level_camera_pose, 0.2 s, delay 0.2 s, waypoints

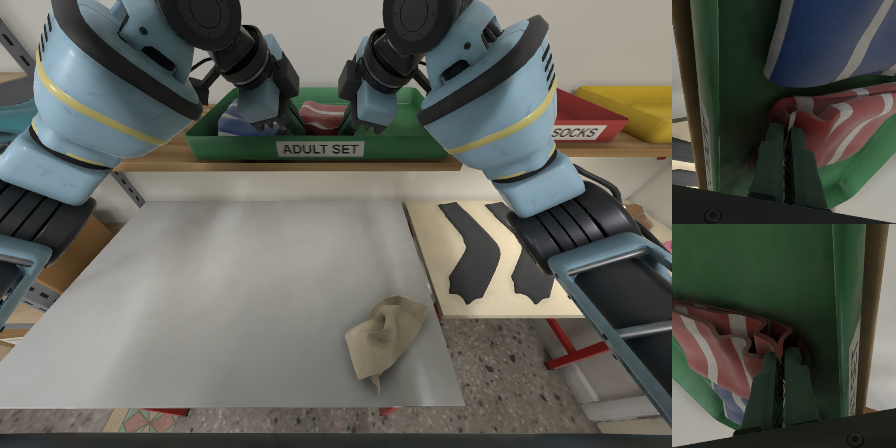R 18 170 407, -35 80 49, 0 53 -85, 4. L -69 167 411, 33 80 50, 1 -53 85, 4. Base. Head 0 46. Camera 1300, 0 72 70, 100 0 0
R504542352465580549500553415004 L483542353533580550501447585004 B500500500 E500500

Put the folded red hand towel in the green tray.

R505543352465580549500552415009 L483542353533581549501448585009 E500504
